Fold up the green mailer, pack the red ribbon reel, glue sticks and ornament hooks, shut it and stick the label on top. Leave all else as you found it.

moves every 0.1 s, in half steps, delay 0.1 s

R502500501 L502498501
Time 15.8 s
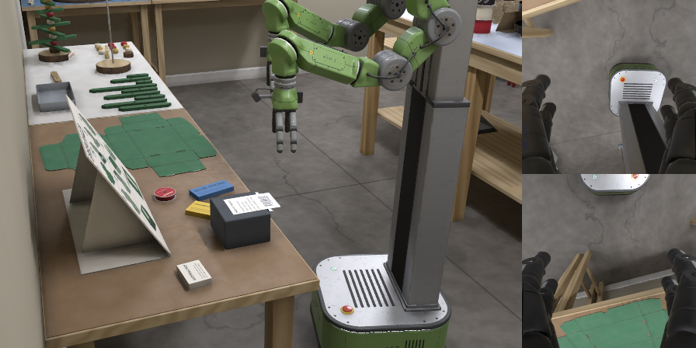C525 R512641716500600500506500400126t518426647i518574647m482574647r482426647e574607754 L516655646499600500493500600126t518574647i518426647m482426647r482574647e589611661

Lt500502499i500498499m500498499r500502499
Lt500510495i500490495m500490495r500510495
Lt500519488i500480489m500480489r500520489
Lt500522483i500476484m500476484r500524484
Lt500517485i500481486m500481486r500519486
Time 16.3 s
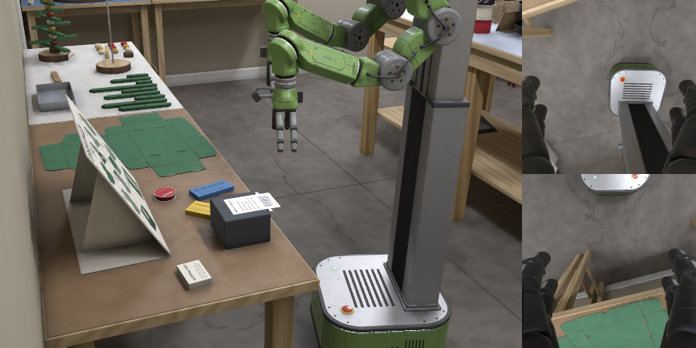C525 R512642716500600500506500400126t518426647i518574647m482574647r482426647e574607754 L516655646499600500493500600126t518588638i518412640m482412640r482588640e589611661

hold
Lt500503497
Li500498499m500498499r500502499
hold
Rt500498499i500503499m500503499r500497499
Rt500490495i500510495m500510495r500490495
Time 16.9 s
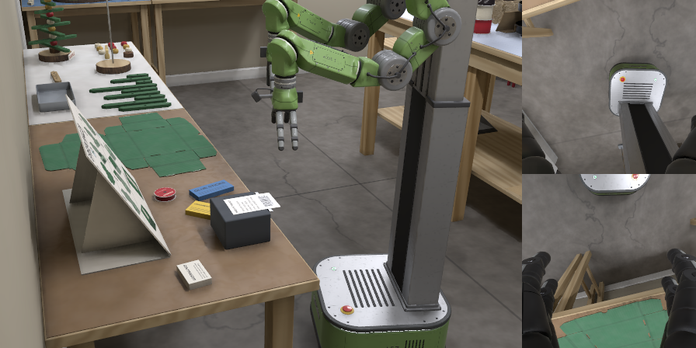C525 R512642716500600500506500400126t518426647i518574647m482574647r482426647e574607754 L516655646499600500493500600126t518600627i518397628m482397628r482603628e589611661

Rt500481488i500520489m500520489r500480489
Rt500477483i500524484m500524484r500476484
Rt500482485i500519486m500519486r500481486
Rt500491491
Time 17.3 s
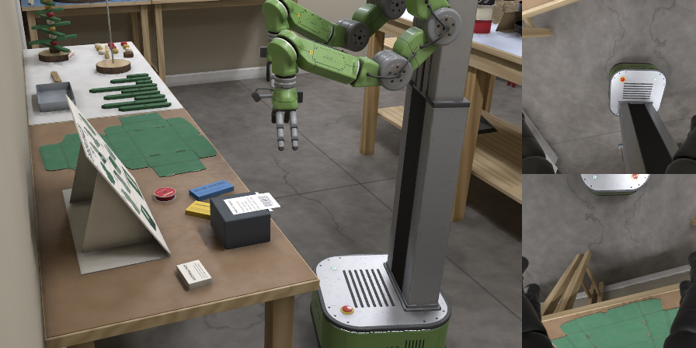C525 R512642716500600500506500400126t518404632i518595635m482595635r482405635e574607754 L516655646500600500493500600126t518600627i518397629m482397629r482603629e589611661

Rt500497497
hold
Rt500501500i500499500m500499500r500501500 Lt500499501i500501500m500501500r500499500
R477492521509496508500t500501501i500499501m500499501r500501501 L493496506499504502500t500498501i500502501m500502501r500498501
R439484555525492522500t500507505i500490507m500490507r500510507e491478496 L483492511499510502500t500494505i500508506m500508506r500492506e496504499
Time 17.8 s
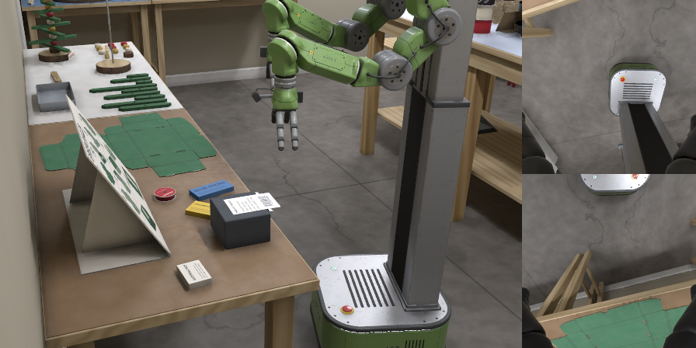C525 R512642717499600501506501400126t518400627i518599631m482599631r482401631e574607754 L516655646499600500494500600126t518600628i518398629m482398629r482602629e589611661

R416482575534488530500t500503503i500497502m500497502r500503502e491484496 L475488516499514502500t500497503i500502502m500502502r500498502
R413482580537486533500t500505504i500495502m500495502r500505502e491502498 L472488519499516502500i500503502m500503502r500497502
R415472581539486532500t500504504i500497501m500497501r500503501 L472488519499516502500t500493504i500510506m500510506r500490506
R417458581538486530500t500505504i500496502m500496502r500504502 L474486518497516505500t500497502i500500499m500500499r500500499
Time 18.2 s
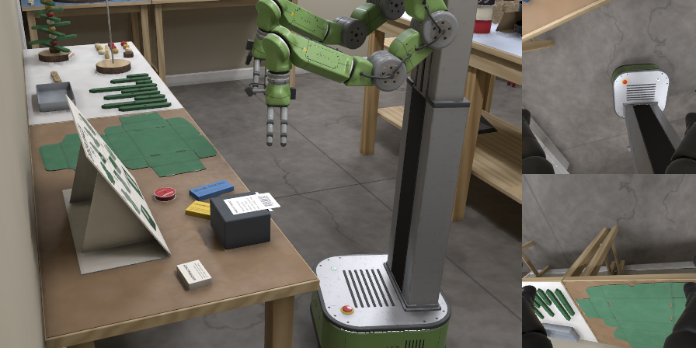C525 R493638734478595524513527405126t518405632i518594634m482594634r482406634e571605753 L510653649497600499505501600126t518596631i518403633m482403633r482597633e585611661

R418448576540486530500t500509507i500495503m500495503r500505503 L476486517497516505500t500496504i500503501m500503501r500497501
R421444573543488531500t500505505i500495504m500495504r500505504 L476488517499516504500i500502501m500502501r500498501
R407416581554484536500t500509507i500491507m500491507r500509507 L467484522499520504500t500492506i500510506m500510506r500490506
R381374598571476542500t500512507i500489508m500489508r500511508 L455478530497526505500t500489507i500511507m500511507r500489507
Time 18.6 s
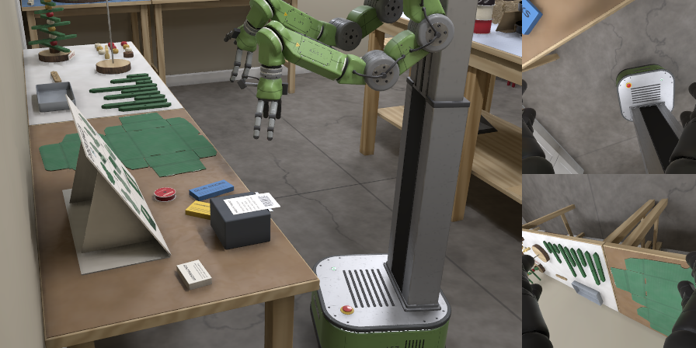C525 R474626751456576547513558419126t518413639i518588638m482588638r482412638e567606752 L503650653494600498517503598126t518591636i518408635m482408635r482592635e581611661

R373342594583472542500t500513507i500487508m500487508r500513508 L448474534496530507500t500488508i500511508m500511508r500489508
R384328574589472541500t500511504i500486505m500486505r500514505e469500501 L446474535496532507500t500491506i500511507m500511507r500489507
R402324543594470537500i500486503m500486503r500514503 L448474534496532507500t500492505i500512506m500512506r500488506
R416324512595470533500t500504501i500489501m500489501r500510501 L451474533496532507500t500493502i500513503m500513503r500487503
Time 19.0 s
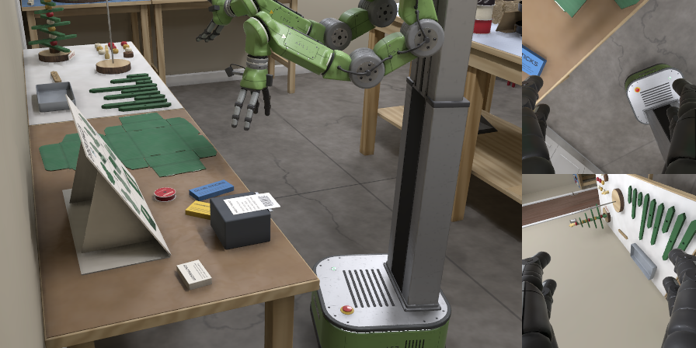C525 R447591770430523567503595470126t518428647i518572646m482572646r482428646e559606751 L491645661489599497539507592126t518577645i518421644m482421644r482579644e572610662

R428336483597470526500t500503500i500488500m500488500r500511500 L451474533498532507500t500493501i500512501m500512501r500488501
R438352460597470519500t500504500i500489500m500489500r500511500 L449474534498532509500t500494500i500511500m500511500r500489500
R445378439598470513500t500508500i500489500m500489500r500511500 L447474532496532509500t500496500i500512500m500512500r500488500
R448404423598470509500t500510500i500489500m500489500r500511500 L447476532496532507500t500495500i500506500m500506500r500494500
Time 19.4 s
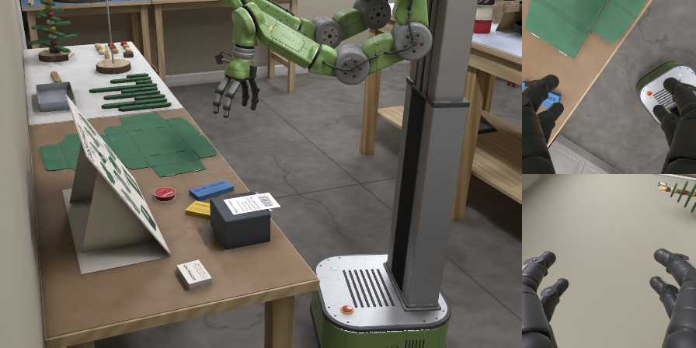C525 R431556765417469547488591540108t518433647i518557647m482557647r482442647e552605752 L479640668483599498560512579115t518568647i518437646m482437646r482563646e562608664

R452440416601470502500t500510500i500489500m500489500r500511500 L448476534498532507500t500491500i500508500m500508500r500492500
R457470410601470497500t500509500i500489500m500489500r500511500 L448474534498530507500t500489500i500506500m500506500r500494500
R463504415600472492500t500509500i500489500m500489500r500511500 L448474536496530507500t500490500i500510500m500510500r500490500
R465536423598474486500t500509500i500488500m500488500r500512500 L449474534496532509500t500491500i500513500m500513500r500488500
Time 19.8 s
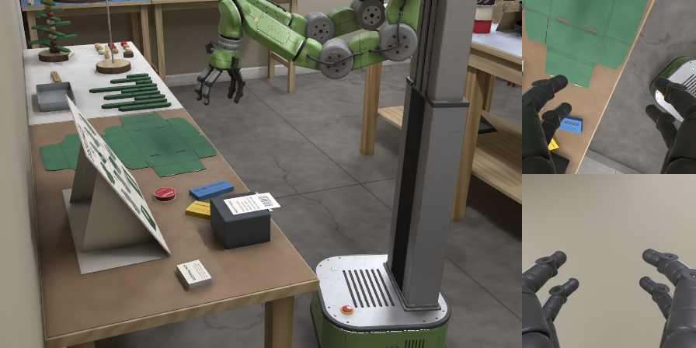C525 R419545746412453498476542588082t518446647i518544647m482544647r482455647e547602755 L467635676479598499576517562095t518557647i518447646m482447646r482553646e552605667

R470566440596474480500t500510500i500488500m500488500r500512500 L449472534496532509500t500492500i500512500m500512500r500488500
R476594461597474474500t500505500i500492500m500492500r500507500 L449474534496532509500t500492500i500512500m500512500r500488500
R484620488597474467500i500495500m500495500r500505500 L448474534496532507500t500492500i500512500m500512500r500488500e456482513
R496634516595476462500t500504500i500494500m500494500r500505500 L448474534496532507500t500492500i500512500m500512500r500488500e456480513
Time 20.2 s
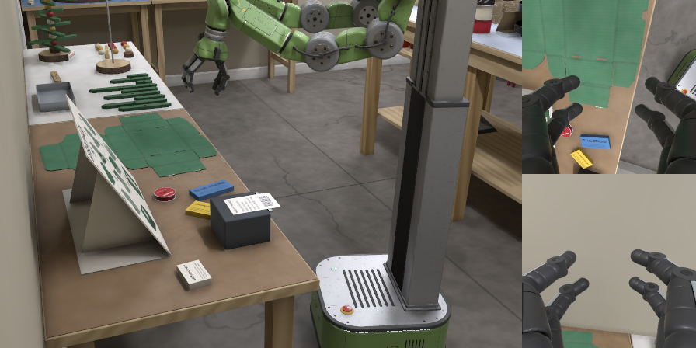C525 R412562733410486458461480590060t518456647i518532647m482532647r482467647e543593760 L455629684474596502588523541070t518547647i518461646m482461646r482539646e543600671

R512642549591478456500i500494500m500494500r500505500 L448474534498530507500t500492500i500512500m500512500r500488500e458476512
R528642579590480453500t500504500i500494500m500494500r500506500 L448474530498530509500t500490500i500512500m500512500r500488500e457474510
R549636609587482447500t500505500i500494500m500494500r500506500 L450476527496532509500t500488500i500512500m500512500r500488500
R568628632586484444500t500505500i500494500m500494500r500506500 L450476529496532509500
